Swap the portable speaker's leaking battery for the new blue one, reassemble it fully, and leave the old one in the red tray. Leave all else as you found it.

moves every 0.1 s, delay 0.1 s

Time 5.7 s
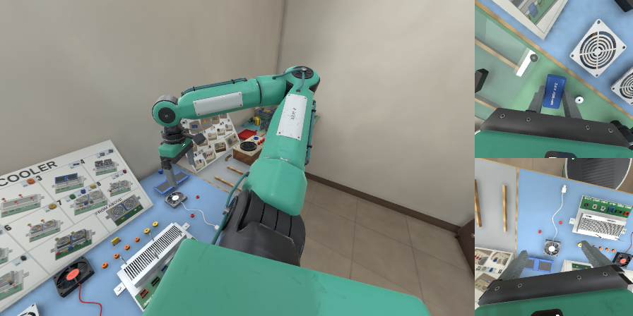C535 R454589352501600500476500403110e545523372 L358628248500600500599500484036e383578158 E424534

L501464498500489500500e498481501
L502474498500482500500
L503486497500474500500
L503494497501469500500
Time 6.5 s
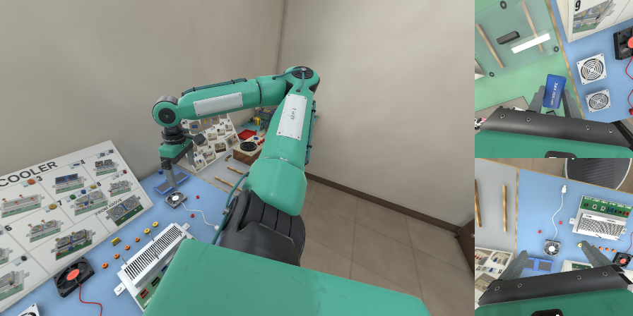C535 R454589352501600500476500403110e545523372 L360613247500600500588499548036e382573157 E424534

L504499497500465500500
L504499497500465500500
L504499496500465500500
L503499496500465501500e500500499
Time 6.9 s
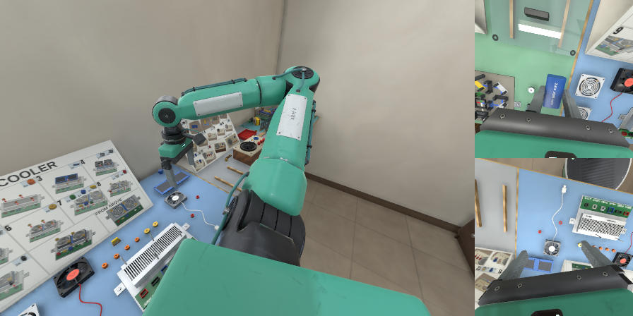C535 R454589352501600500476500403110e545523372 L361613246501600500551500586036e382574156 E424534

L503499497500465501500e500499499
L504498497501464500500
L504499497501465500500
L503499497500465500500
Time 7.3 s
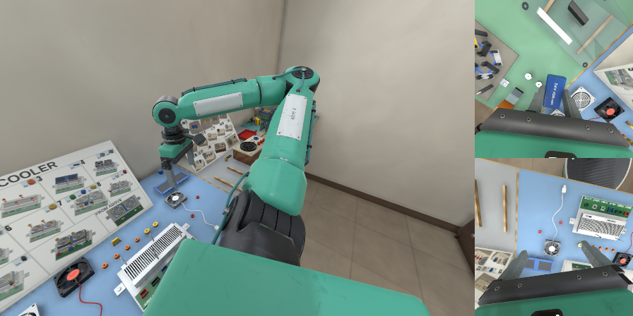C535 R454589353501600500476500403110e545523372 L362613245500600500494500600036e383575154 E424534

L503499497500465500500
L504499497500464500500
L503499496500466501500e500500499
L503499497500470501500
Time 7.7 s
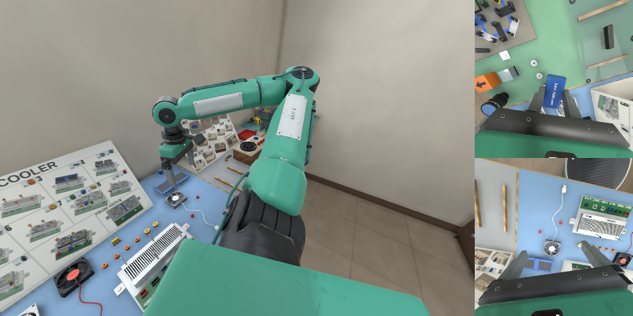C535 R454589352501600500476500403110e545523372 L363613245501600500450500586036e383577154 E424534

L503498497501478500500
L502499498501485500500
L501499498500492500500
L501499499
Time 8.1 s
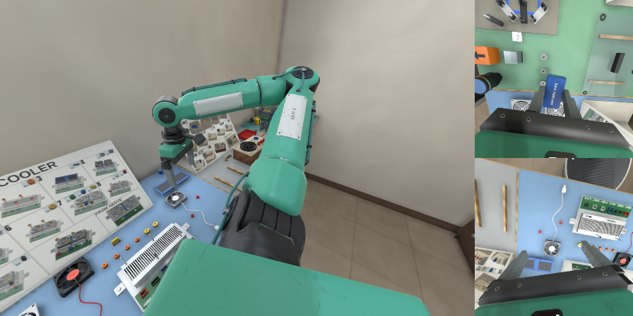C535 R454589352501600500476500403110e545523372 L364613244500600501423500564036e383577153 E424534

hold
hold
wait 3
R501497499 L501497499
R501491499e498493501 L501491499e500492501
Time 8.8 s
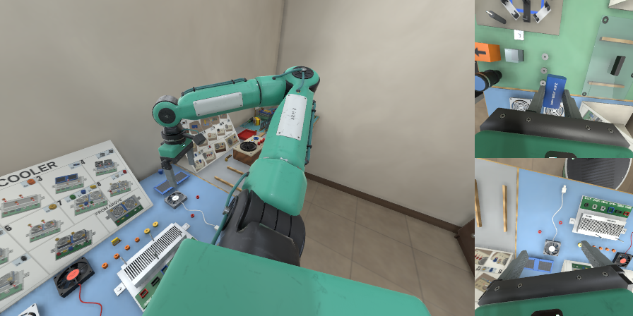C535 R454589353501600500476500403110e545523372 L364613244500600500422500562036e383577154 E424534

R501483499e498484501 L501483499e500484501
R501477499e498479501 L501476499e500478501
R501473498e498479501 L501473499e500477501
R501475499e498480501 L500475499e500478501
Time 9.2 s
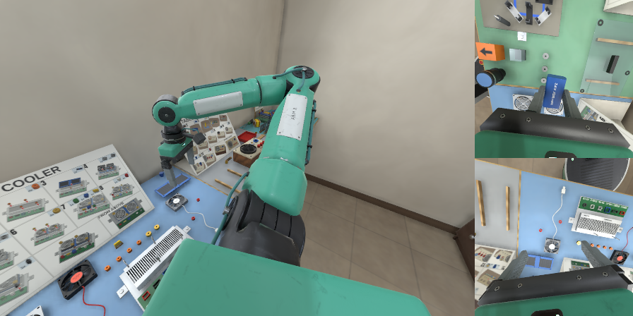C535 R454588353501600500476500403110e545522371 L364612244500600500422500562036e383577154 E424534

R501477499e498480501 L500477499e500479501
R501479499e498481501 L501480499e500481501
R501479499e498481501 L501479499e500480501
R501480499e498481502 L501480499e500481500
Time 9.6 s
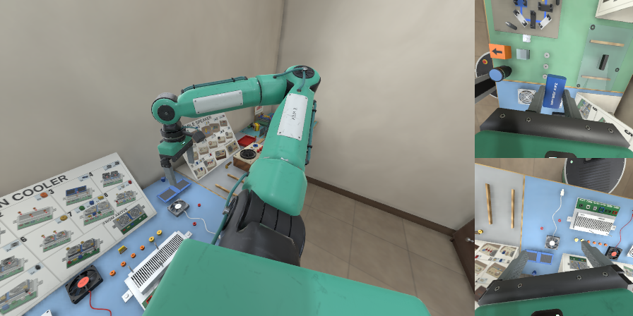C535 R454587352501600500476500403110e545522371 L364611244500600500422500562036e383576154 E424534

R501480498e497480502 L501480498e500480500
R501483498e497480502 L501483498e500481500
R501489499e497487502 L501489499e500488500
hold
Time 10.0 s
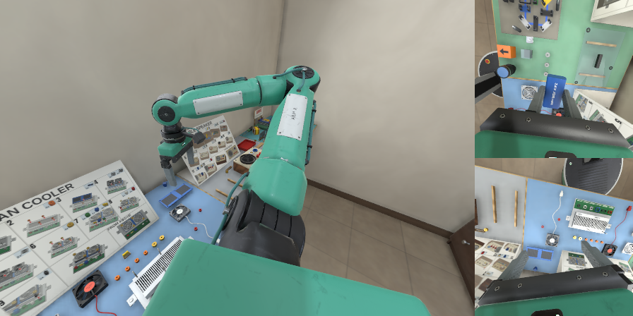C535 R454588352501600500476500403110e545522372 L364613244500600500422500562036e383577153 E424534

R501499499
hold
hold
hold
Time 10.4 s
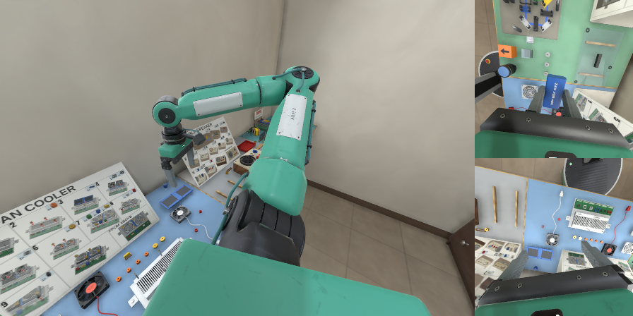C535 R454589352501600500476500403110e545523372 L364613244500600500422500562036e383577153 E424534

B500499500
B498496500
B496492500
B495487500
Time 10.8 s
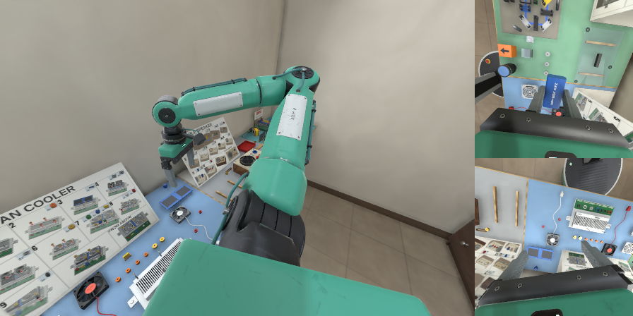C535 R455589353501600500476500403110e545523372 L364613244500600500422500562036e383577154 E424534

L502498500 B493483500
B491478500
B489474500
B488470500
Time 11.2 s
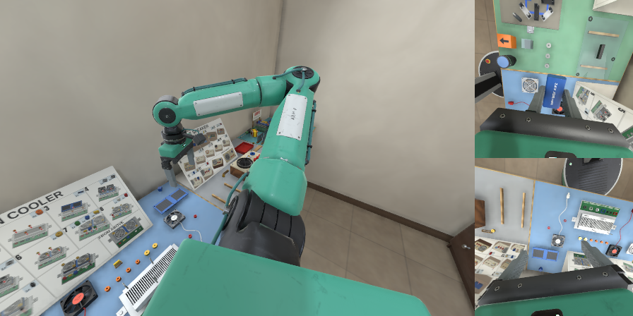C535 R455589353501600500476500403110e544523371 L364613244500600500422500562036e382577153 E424534

B486466500
B484462500
B483458500
B482455500
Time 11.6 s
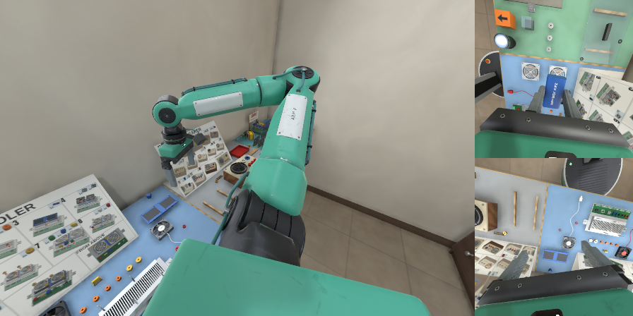C535 R455589353501600500476500403110e544523370 L364613244500600500422500562036e382577152 E424534

B480452499
B479449499
B477445500
B476442500
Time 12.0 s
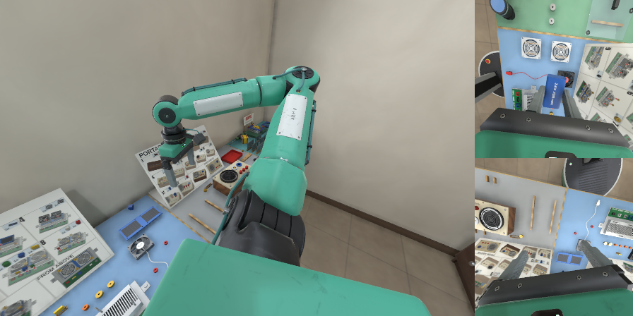C535 R455589353501600500476500403110e543523369 L364613244500600500422500562036e381577151 E424534

B475440500
B475438500
B474437500
B473434500
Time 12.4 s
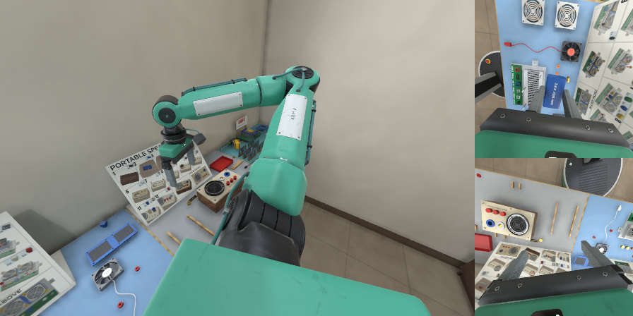C535 R454589353501600500476500403110e543523369 L364613244500600500422500562036e381577151 E424534

B472432500
B472432499
B471431499
B471431500
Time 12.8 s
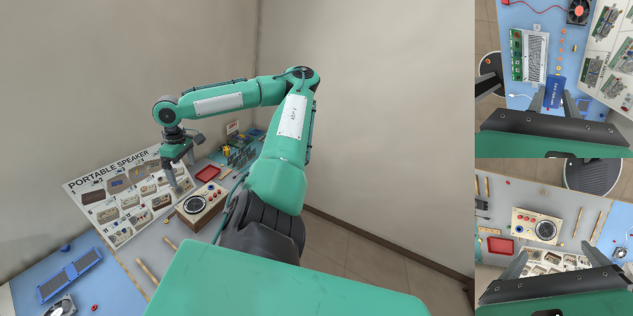C535 R454589352501600500476500403110e542523368 L364613244500600500422500562036e381577150 E424534

B471430500
B472430500
B471430500
B472432500
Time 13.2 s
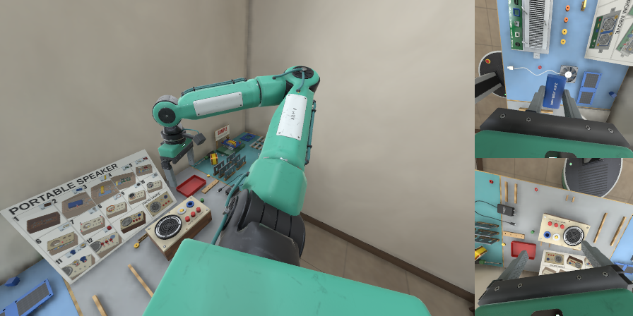C535 R454589352501600500476500403110e545523371 L364613244500600500422500562036e383577153 E424534

B472431499
B473433500
B472433500
B474436500
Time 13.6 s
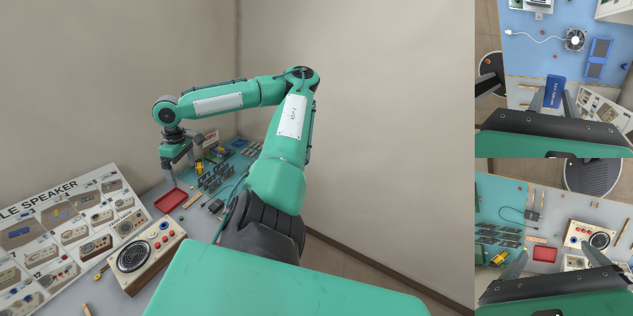C535 R454589352501600500476500403110e545523371 L364613244500600500422500562036e383577153 E424534

B475438499
B475440500
B476443500
B477446500
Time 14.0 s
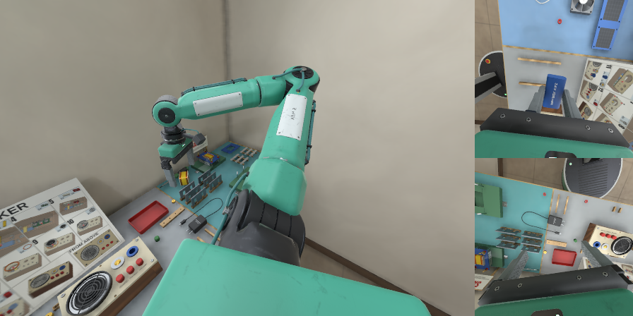C535 R454589352501600500476500403110e543523369 L364613244500600500422500562036e381577151 E424534

B478448500
B480452500
B482455499
B483458500
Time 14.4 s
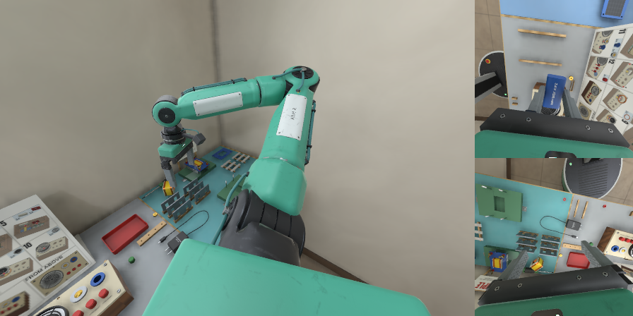C535 R454589352501600500476500403110e544523371 L364613244500600500422500562036e383577153 E424534

B484462500
B486465500
B488470500
B489474500
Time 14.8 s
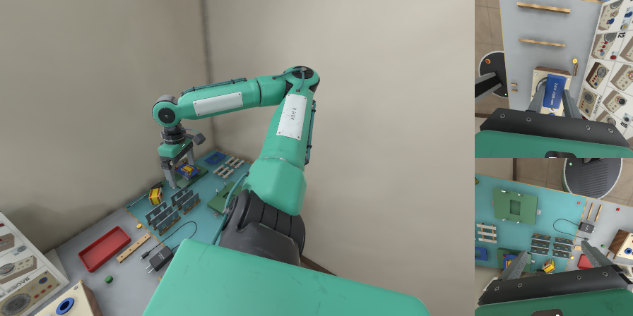C535 R454589352500600500476500403110e544523371 L364613244500600500422500562036e383577153 E424534

B491479500
B493483500
B495487500
B497491500
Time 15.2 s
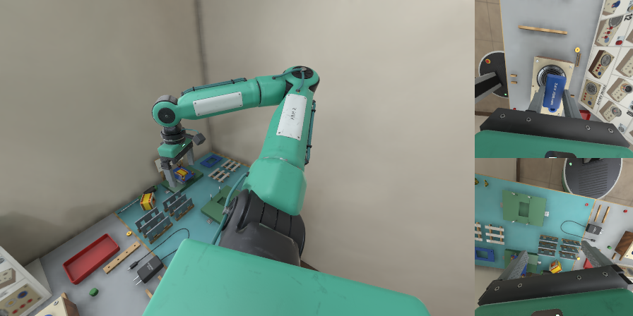C535 R454589352501600500476500403110e544523371 L364613243500600500422500562036e382577152 E424534

hold
hold
hold
hold
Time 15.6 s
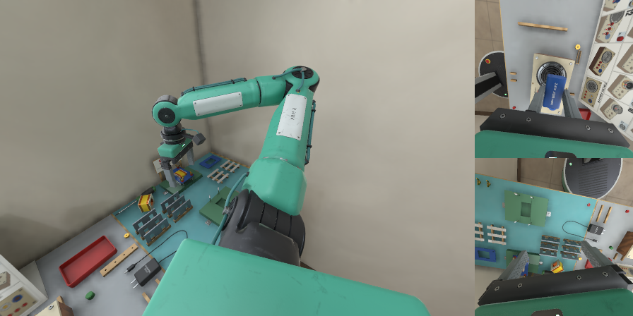C535 R454589352501600500476500403110e545523372 L364613244500600500422500562036e383577153 E424534

hold
hold
E511503
E536509
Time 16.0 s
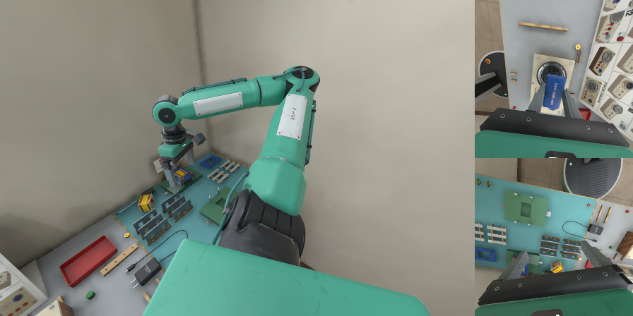C535 R455589353501600500476500403110e546523371 L364613245500600500422500563036e382577154 E424534

E569518
E602527
E626534
E637537
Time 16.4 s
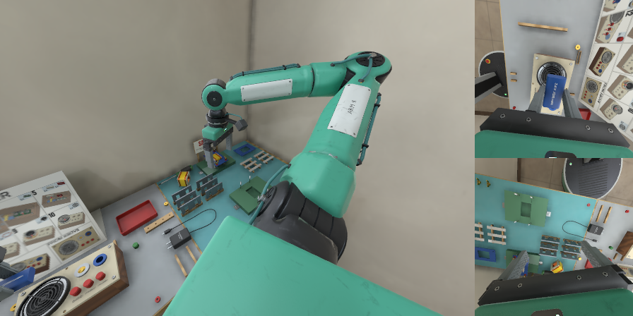C540 R495587361501600500448500414110e587521352 L376611285500600500444500583036e367575193 E441538

E634536
E616531
E586523
E550513
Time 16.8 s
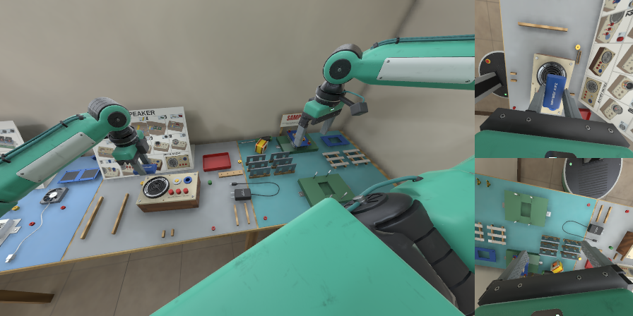C548 R567583345500600500411500454110e640517289 L425608343500600500496500600036e369572269 E473547

hold
hold
hold
hold
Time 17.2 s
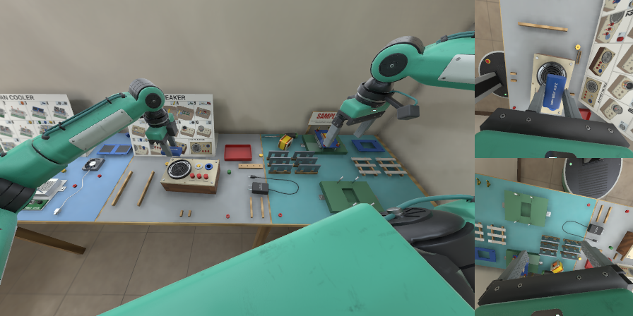C550 R580583337500600500406500466110e647516272 L440607351500600500508500600036e375571285 E480549

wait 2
L507500497
L517502495
L531505493
L543507491
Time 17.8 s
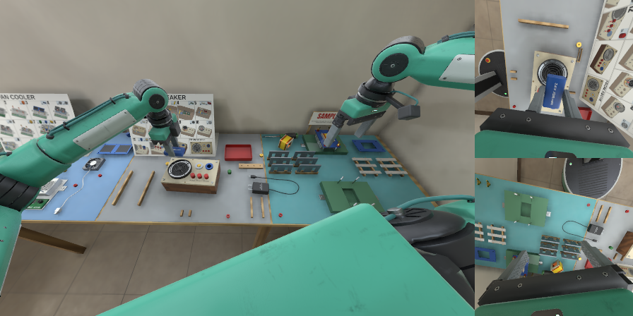C550 R581583337500600500406500466110e647516272 L445608350500600500508500600036e379572288 E480549

L551509489
L554509489
L556510488e536507520
L556510488e537504519
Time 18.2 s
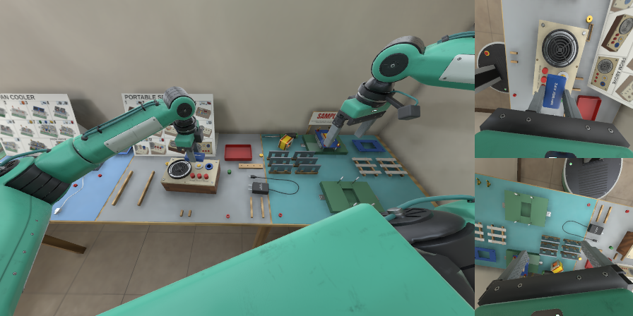C550 R580583337500600500406500466110e647516272 L464612347500600500508501600036e389575294 E480549

L556511488
L552514489
L541519491501500499500
L530523493
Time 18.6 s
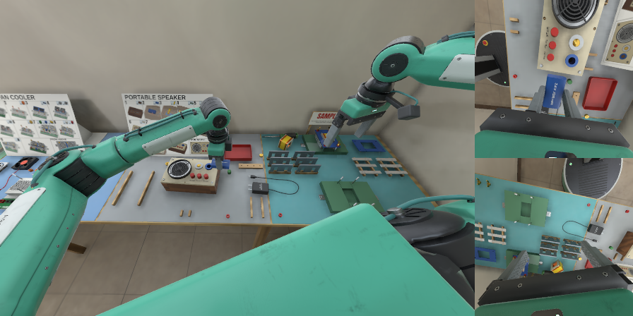C550 R580583337500600500406500466110e646516272 L490618341500600499508501600036e408580302 E480549

L517524495
L510524496
L505525497
L502525498e503510498
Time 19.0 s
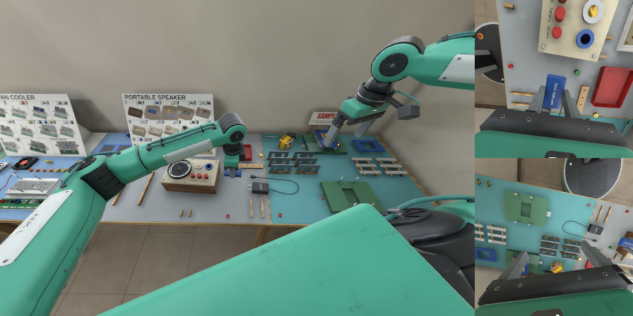C550 R580583337500600500406500466110e646516272 L498628340500600500508500600036e412584302 E480549

L500525499
L499525499
L499526499
L499525499
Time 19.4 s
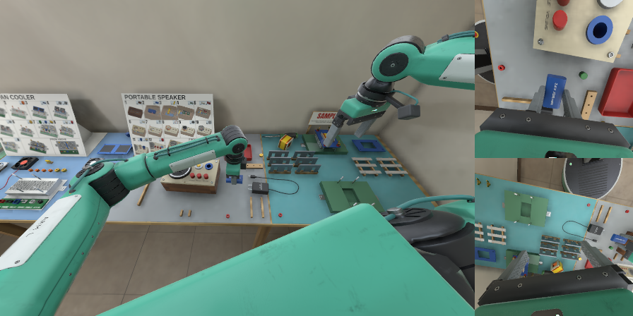C550 R580583337500600500406500466110e646516272 L498641340500600500508500600036e413591300 E480549

L499522498
L500517498500500500514
L500509499
L499503499
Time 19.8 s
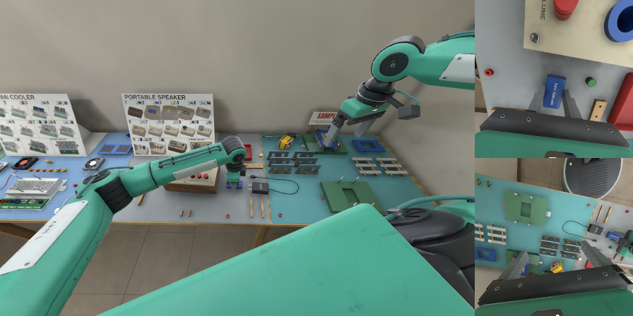C550 R580583337500600500406500466110e646516272 L498650340500600500508500600044e413595299 E480549

hold
hold
hold
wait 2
L500491499
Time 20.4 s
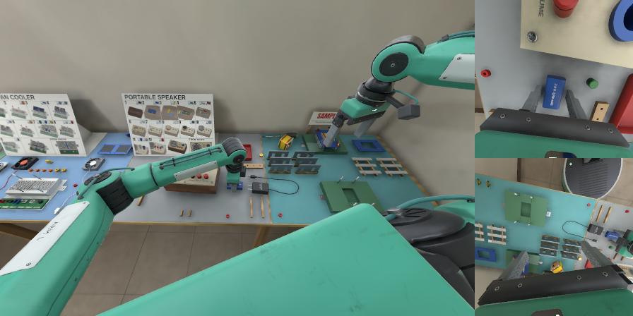C550 R580583337500600500406500466110e646516272 L498651340500600500508500600050e413595299 E480549

L500482499e500489504
L500471499e499484506
L499463499e500482507
L498459499e498481506
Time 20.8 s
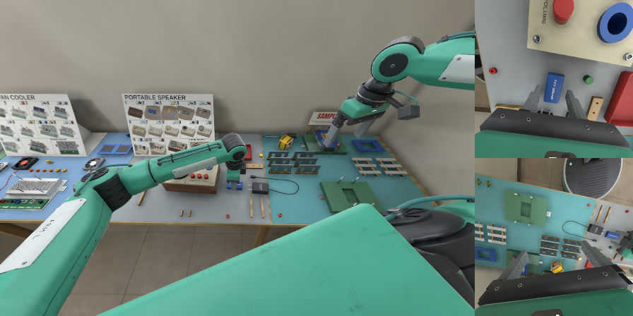C550 R580583337500600500406500466110e646517272 L498644340500600500508500600050e413591300 E480549

L495458499e498480506
L488460499e491481503
L478465499500500500480
L465475499
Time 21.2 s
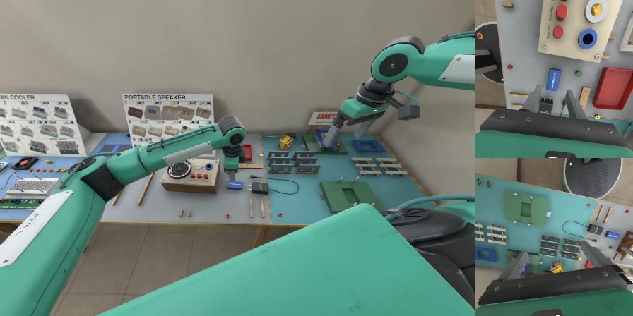C550 R580583337500600500406500466110e646517272 L496627340500600500508500600050e410583302 E480549

L454484499
L447491499
L445496499
L449498499e463496480
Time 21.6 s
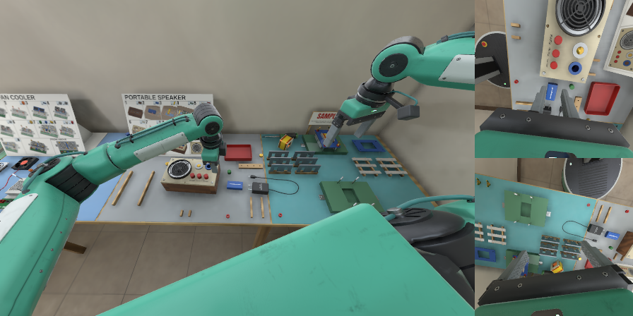C550 R580583337500600500406500466110e647517272 L475619340500600500508500600030e391580294 E480549

L455498499e468495481
L467498498e479498486
L477499499e486498490
L489500499
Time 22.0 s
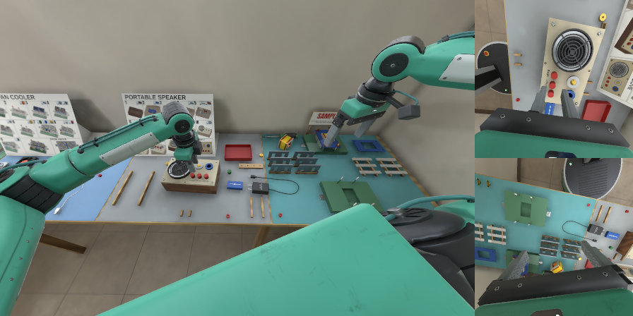C550 R580583337500600500406500466110e647517272 L459618340501600500508500600030e382579289 E480549

hold
hold
hold
hold
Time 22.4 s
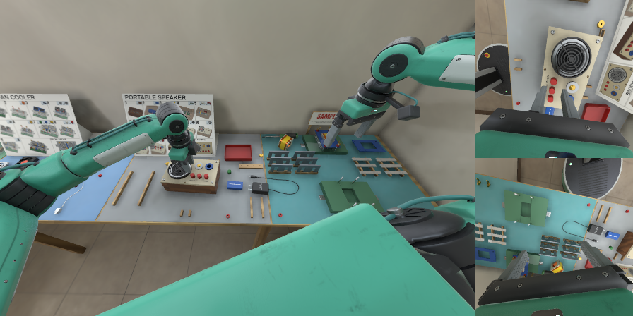C550 R580583337500600500406500466110e647517272 L456619341500600500508500600030e380578287 E480549

hold
hold
L499505498
L499512498
L499518498
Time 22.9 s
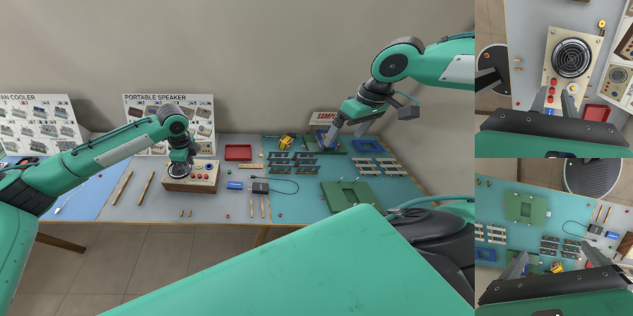C550 R580583337500600500406500466110e647517272 L456620340500600500508500600030e380579287 E480549

L499519499
L499519499
L499518499
L499516499
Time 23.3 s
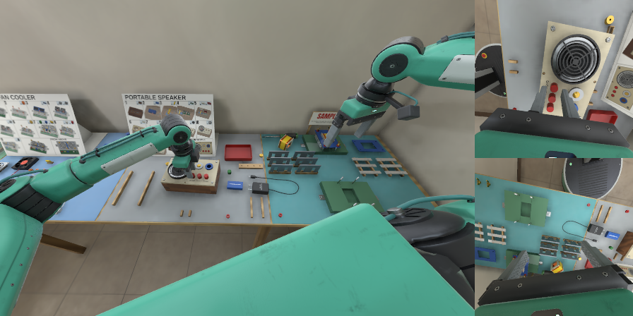C550 R580583337500600500406500466110e647517272 L456629340500600500508500600030e380583286 E480549

L499513498
L499507498
L499502499
hold
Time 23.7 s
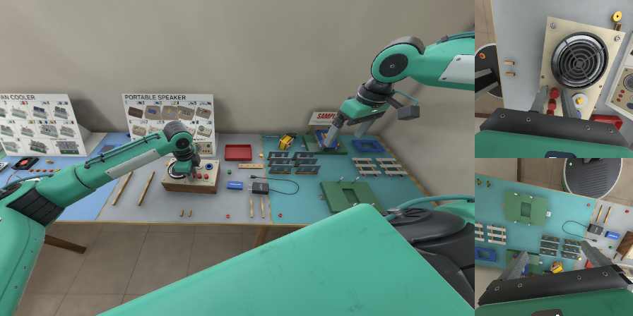C550 R580583337500600500406500466110e647517272 L456634340500600500508500600030e380586285 E480549

L500499499500500500478
hold
hold
hold
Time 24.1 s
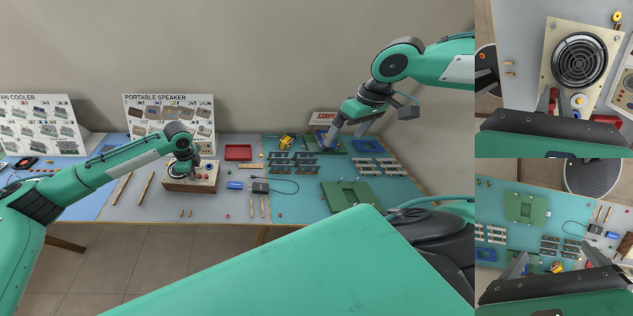C550 R580583337500600500406500466110e647517272 L456634340500600500508500600017e380586285 E480549

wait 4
L499495499
L499490499
L500486499
L499483499
L498477497
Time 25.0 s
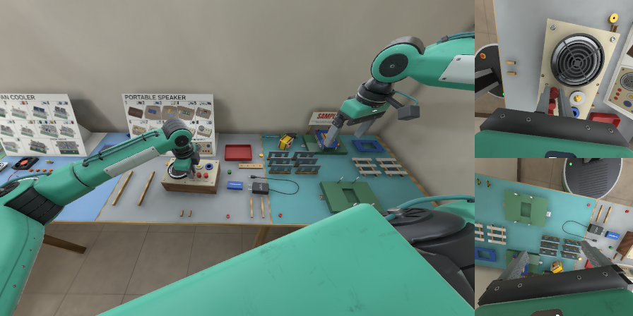C550 R580583337500600500406500466110e647517272 L456631340500600500508500600017e380585285 E480549

L494476495e495486501
L484482489
L473490481
L463496474
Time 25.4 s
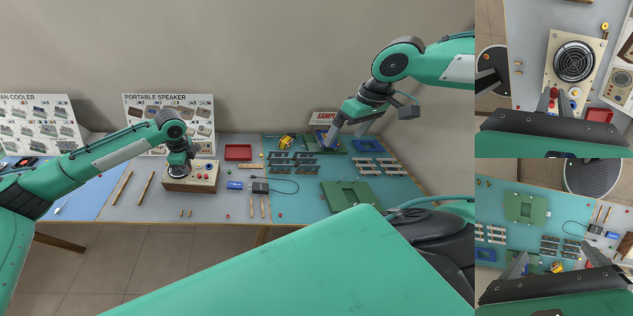C550 R580583337500600499406500466110e646516272 L451621337500600500508500600017e373580282 E480549

L455500469
L453505468
L457510470e470500459
L468517477e478500467
